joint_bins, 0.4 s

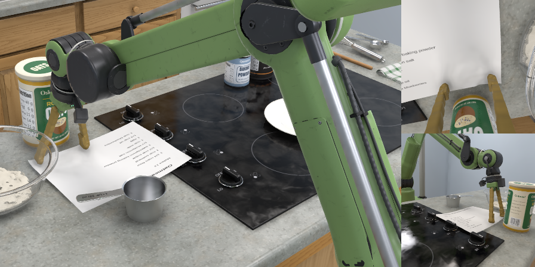R joints -3 33 118 -1 75 3, 886 43 15, 24 0 -97, 0 100 0, 90. Torso joints 228. Camera -144 594 732, 63 -59 -50, -66 -75 5

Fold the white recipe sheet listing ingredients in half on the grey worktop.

130 119 117 127 134 125 254 128
